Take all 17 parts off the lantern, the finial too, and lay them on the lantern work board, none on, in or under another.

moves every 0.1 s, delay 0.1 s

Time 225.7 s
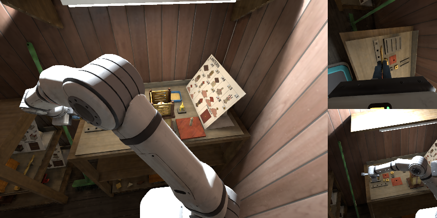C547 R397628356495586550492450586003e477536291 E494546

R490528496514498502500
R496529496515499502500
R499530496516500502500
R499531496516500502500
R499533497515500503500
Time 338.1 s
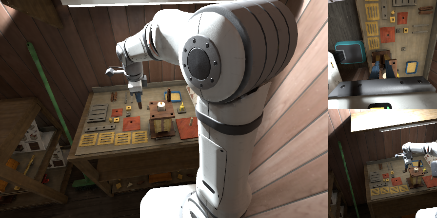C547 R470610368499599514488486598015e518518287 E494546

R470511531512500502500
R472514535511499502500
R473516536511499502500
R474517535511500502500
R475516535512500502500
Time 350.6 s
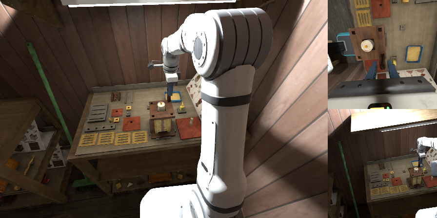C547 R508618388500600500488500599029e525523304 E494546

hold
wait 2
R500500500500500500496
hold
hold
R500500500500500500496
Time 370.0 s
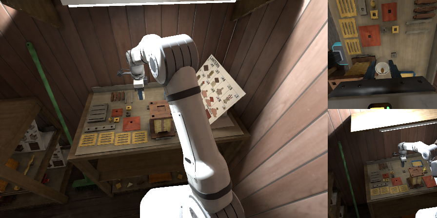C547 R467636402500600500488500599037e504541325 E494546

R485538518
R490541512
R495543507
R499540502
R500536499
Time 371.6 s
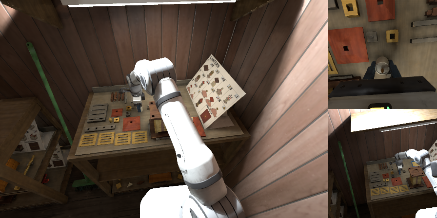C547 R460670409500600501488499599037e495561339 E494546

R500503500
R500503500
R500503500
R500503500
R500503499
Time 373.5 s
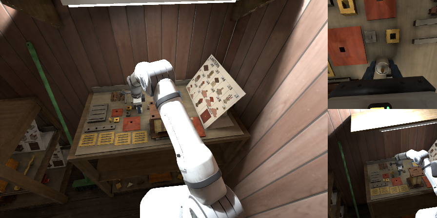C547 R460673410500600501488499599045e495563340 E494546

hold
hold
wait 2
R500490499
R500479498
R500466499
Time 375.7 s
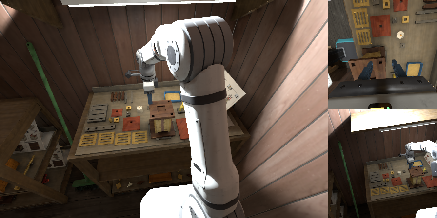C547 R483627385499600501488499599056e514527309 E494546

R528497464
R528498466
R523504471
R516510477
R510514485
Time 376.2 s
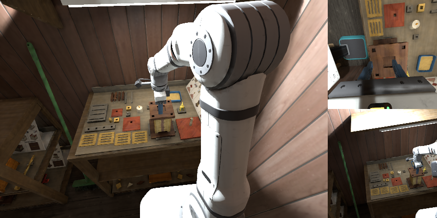C547 R496628368499600501488499599056e522520294 E494546

R506514492
R502509496
R500503499
hold
hold
hold
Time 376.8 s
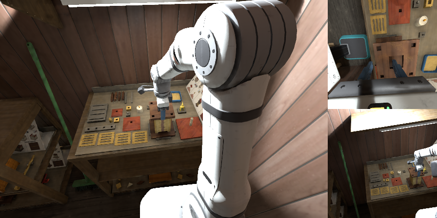C547 R498632364500600501488499599056e523519293 E494546

R500501500
hold
R500502499
R500503499
R500503500
R501502500
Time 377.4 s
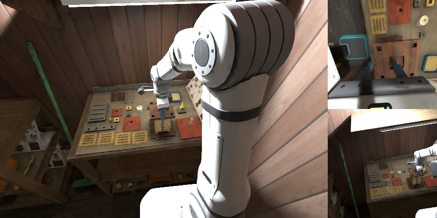C547 R498633364500600501488499599056e523519293 E494546

R501502500
R500502499
R500502500
R500503500
R500503500
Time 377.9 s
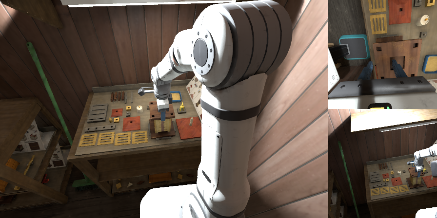C547 R498634364500600501488499599056e522520294 E494546

R500502500
R500500500
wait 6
R500500501
hold
hold
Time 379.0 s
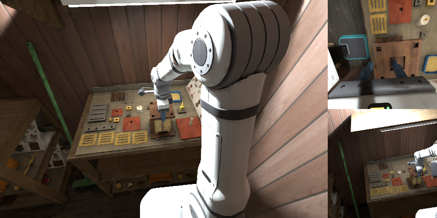C547 R498635365500600501488499599056e522520294 E494546

hold
R500500500500500500492
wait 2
R500500500500500500492
R500500500500500500492
R500500500500500500492
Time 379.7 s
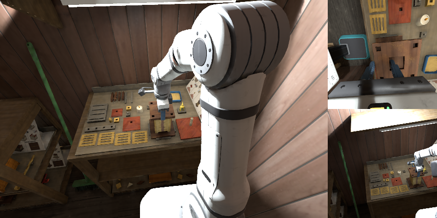C547 R498635365500600501488499599044e522520294 E494546

hold
hold
R500500500500501500492
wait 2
R500499500
R500498500
R500496499
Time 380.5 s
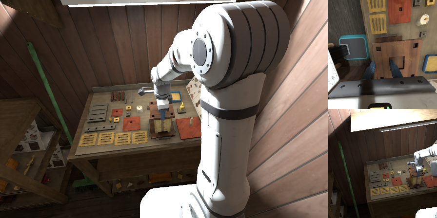C547 R498635365500600501489499599041e522520294 E494546

R500494500
R500493500
R500494500
R500494500
R500494500
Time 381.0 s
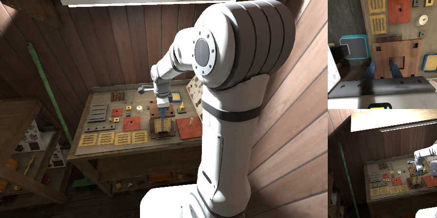C547 R498632364500600501489499599041e523519293 E494546

R500494500
R500494500
R500494500
R500493500
R500494500
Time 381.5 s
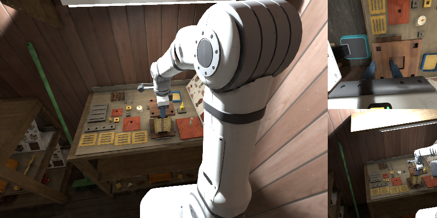C547 R498630364500600501489499599041e523519292 E494546

R500496500
hold
R500499500
hold
R500498500
R500491500
R500484501
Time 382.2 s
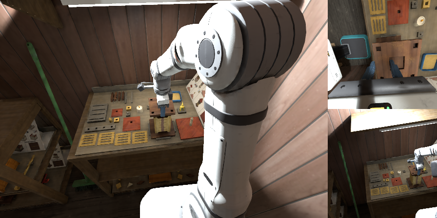C547 R498628365500600501489499599041e523519291 E494546

R497480507
R493481515
R487488525
R484495531
R482500534
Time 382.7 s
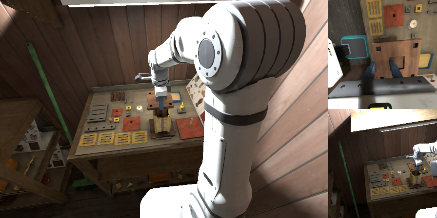C547 R496620370500600501489499599041e523519292 E494546

R482500534
R483500533
R484499533
R484500534
R484502535
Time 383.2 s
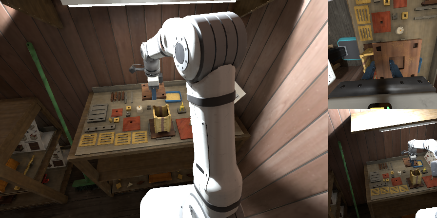C547 R487621387500600500489500599041e517526307 E494546

R484505535
R484507534
R485510533
R486513532
R486515531
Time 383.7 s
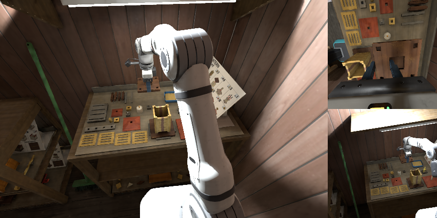C547 R479624405500600500489500599041e510537322 E494546

R486516531
R486517531
R485517531
R485518531
R486518530
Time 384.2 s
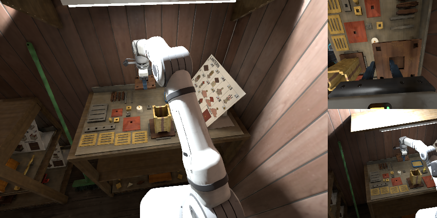C547 R472632421500600500489500599041e504553337 E494546

R488521526
R491524520
R494530514
R496534509
R498537505
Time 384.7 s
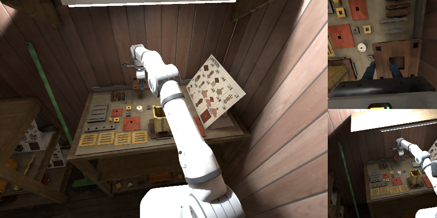C547 R467644433500600500489500599041e500572348 E494546

R498537503
R499534501
R500530500
R500522499
R500515499
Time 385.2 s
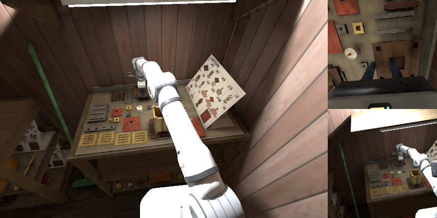C547 R466663435500600500489500599041e499581351 E494546

hold
R500502500
hold
hold
hold
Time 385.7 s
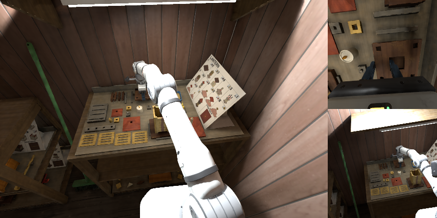C547 R466667435500600501489499599041e498583352 E494546

R500500499
R500502499
R500503500
R500503501
R500502500
R500502499
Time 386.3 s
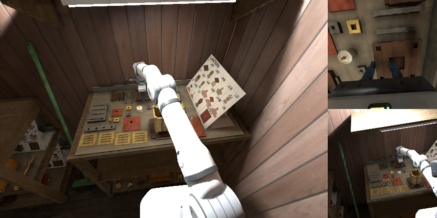C547 R466669435500600501489499599041e498583352 E494546

R500499499
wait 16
R501500500
R501502500
R501503500
R500499500
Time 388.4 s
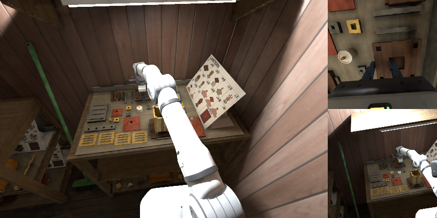C547 R466669435500600501489499599041e498583352 E494546

hold
hold
hold
hold
hold
R500500500500500500515
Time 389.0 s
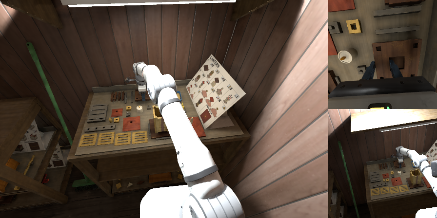C547 R466669435500600501489499599041e498583352 E494546

hold
hold
hold
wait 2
R500490499
R500480498
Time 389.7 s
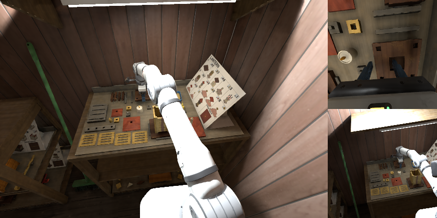C547 R466669435500600501489499599056e498583352 E494546

R502468496500500500504
R504464492500499500510
R509463484
R513467476500500500515
R516470470
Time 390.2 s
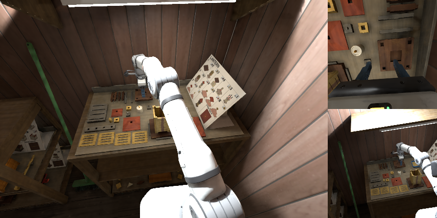C547 R467654432500600501488499599066e500571347 E494546

R517471469499500500508
R516470469
R516470470499500500508
R517472469
R518475467500500500505
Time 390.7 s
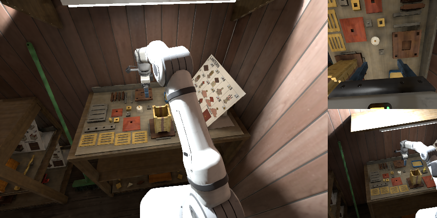C547 R475639416499600501488499599090e506549334 E494546

R519480464
R521486462499500500505
R522492461
R522496460499500499505
R522497459
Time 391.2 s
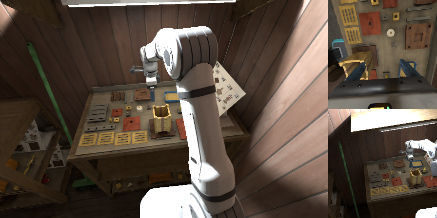C547 R485630398499600501488499599100e514533318 E494546

R521498460500500500504
R519498465
R516497470
R512497478
R509498484
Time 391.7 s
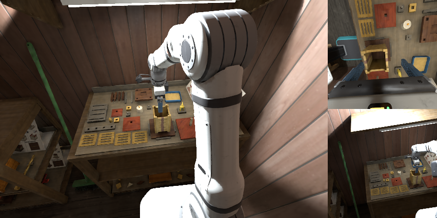C547 R495629379499600501488499599109e520523303 E494546

R505499492
R502500497
hold
hold
R500506499
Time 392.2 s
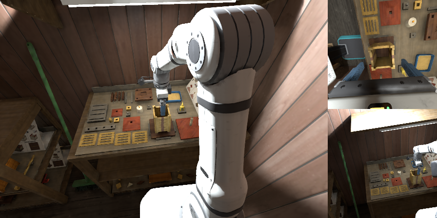C547 R497629375499600501488499599109e522521299 E494546

R500512499
R500520500
R500524501
R501527500
R501526500
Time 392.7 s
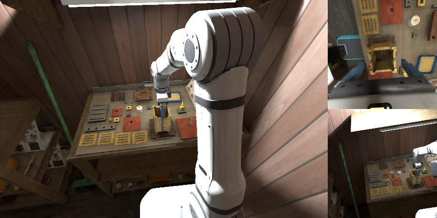C547 R497636375499600500488499599109e520523303 E494546

R500523500
R500520500
R500515500
R500511500
hold
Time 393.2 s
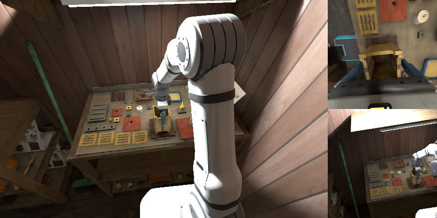C547 R498647375499600500488500599109e519526309 E494546

hold
R500500499
hold
R500500500500500500493
hold
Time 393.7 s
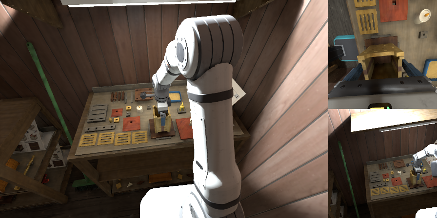C547 R497649375499600501488499599109e518527310 E494546

hold
R500500500500500500493
hold
R500499500500500500493
hold
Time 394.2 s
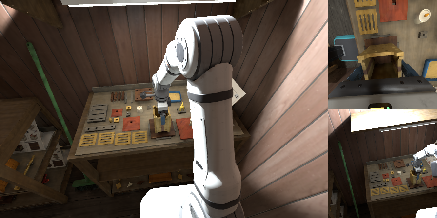C547 R497649375499600501488499599095e518527310 E494546

R500499500500500500493
hold
hold
R500500499
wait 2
R500498500
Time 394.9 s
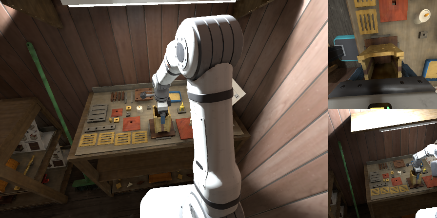C547 R497649375499600501488499599088e518527310 E494546

R500496500
R500494500
R500493499
R500493499
R500492499
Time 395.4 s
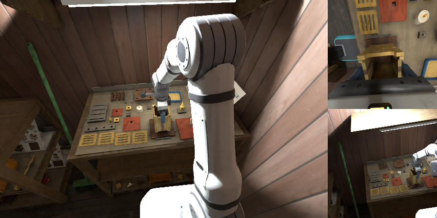C547 R497647375499600501488499599088e519526309 E494546

R501492499
R500493499
R500494499
R499494500
R500493500
